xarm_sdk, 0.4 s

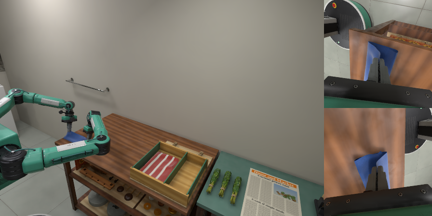R 594 -98 63, -27 14 -95, -96 0 28, 2. L 602 142 64, -27 -14 -95, 96 -1 -27, 2. Base. Camera -193 -1162 912, 80 44 -41, 50 -86 5
right.set_servo_cartesian([594.4, -98.2, 63.4, 163.8, 7.9, -92.3])
right.set_gripper_position(14)
left.set_servo_cartesian([602.5, 141.8, 64.4, -164.1, 7.6, 91.8])
left.set_gripper_position(14)
base.move(0.0, 0.0, 0.0)

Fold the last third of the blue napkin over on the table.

right.set_servo_cartesian([616.3, -100.0, 45.7, 151.0, 7.2, -94.0])
right.set_gripper_position(3)
left.set_servo_cartesian([625.2, 140.9, 44.6, -150.7, 7.2, 93.8])
left.set_gripper_position(40)
base.move(0.0, 0.2, 0.0)
